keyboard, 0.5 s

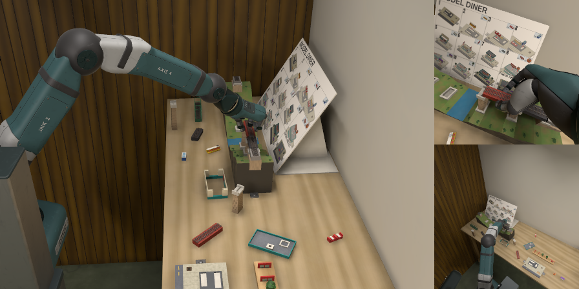R 101 739 1250, -1 90 44, 100 0 1, 13, tips 16 26 124, 16 63 126, 7 45 63. Base. Camera 867, 0 54 84, 100 -1 0

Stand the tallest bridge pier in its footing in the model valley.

> a28 r24 w22 k5 q10 l4 z21 thumb -1 -11 0 index -1 16 0 middle 0 -1 10
